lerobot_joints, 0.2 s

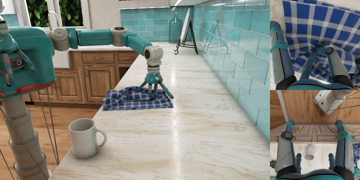R joints 106 28 -70 84 107 -97 -10, 418 0 233, 0 0 -100, 0 100 0, 126, tips 0 -73 123, 72 0 123, 0 72 123, -72 0 123. L joints 50 83 -58 77 -87 79 -61, 449 572 16, 0 0 -100, 40 -92 0, 0, tips 0 12 123, 96 0 108, 0 -1 125, -96 0 109. Torso joints 478. Camera 1141 -23 401, -77 53 -36, 58 81 -3
{"right_j1.pos": 106.1, "right_j2.pos": 27.6, "right_j3.pos": -69.5, "right_j4.pos": 83.6, "right_j5.pos": 107.0, "right_j6.pos": -97.2, "right_j7.pos": -10.0, "right_grip.pos": 100, "right_thumb_x.pos": 0.0, "right_thumb_y.pos": -72.5, "right_thumb_z.pos": 123.2, "right_index_x.pos": 72.4, "right_index_y.pos": 0.0, "right_index_z.pos": 123.3, "right_middle_x.pos": 0.0, "right_middle_y.pos": 72.4, "right_middle_z.pos": 123.3, "right_ring_x.pos": -72.4, "right_ring_y.pos": 0.0, "right_ring_z.pos": 123.3, "left_j1.pos": 49.9, "left_j2.pos": 82.7, "left_j3.pos": -58.1, "left_j4.pos": 76.9, "left_j5.pos": -86.8, "left_j6.pos": 78.6, "left_j7.pos": -61.3, "left_grip.pos": 0, "left_thumb_x.pos": 0.0, "left_thumb_y.pos": 12.0, "left_thumb_z.pos": 123.4, "left_index_x.pos": 96.3, "left_index_y.pos": 0.0, "left_index_z.pos": 108.5, "left_middle_x.pos": 0.0, "left_middle_y.pos": -1.2, "left_middle_z.pos": 124.9, "left_ring_x.pos": -96.2, "left_ring_y.pos": 0.0, "left_ring_z.pos": 108.6, "t1.pos": 477.7}

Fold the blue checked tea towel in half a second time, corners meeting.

{"right_j1.pos": 106.2, "right_j2.pos": 27.5, "right_j3.pos": -69.5, "right_j4.pos": 83.4, "right_j5.pos": 106.9, "right_j6.pos": -97.3, "right_j7.pos": -10.1, "right_grip.pos": 100, "right_thumb_x.pos": 0.0, "right_thumb_y.pos": -72.5, "right_thumb_z.pos": 123.2, "right_index_x.pos": 72.3, "right_index_y.pos": 0.0, "right_index_z.pos": 123.3, "right_middle_x.pos": 0.0, "right_middle_y.pos": 72.3, "right_middle_z.pos": 123.3, "right_ring_x.pos": -72.3, "right_ring_y.pos": 0.0, "right_ring_z.pos": 123.3, "left_j1.pos": 49.7, "left_j2.pos": 82.3, "left_j3.pos": -58.2, "left_j4.pos": 76.6, "left_j5.pos": -86.8, "left_j6.pos": 78.3, "left_j7.pos": -61.4, "left_grip.pos": 0, "left_thumb_x.pos": 0.0, "left_thumb_y.pos": -12.2, "left_thumb_z.pos": 107.8, "left_index_x.pos": 91.0, "left_index_y.pos": 0.0, "left_index_z.pos": 113.2, "left_middle_x.pos": 0.0, "left_middle_y.pos": 27.5, "left_middle_z.pos": 94.9, "left_ring_x.pos": -90.1, "left_ring_y.pos": 0.0, "left_ring_z.pos": 113.2, "t1.pos": 477.5}
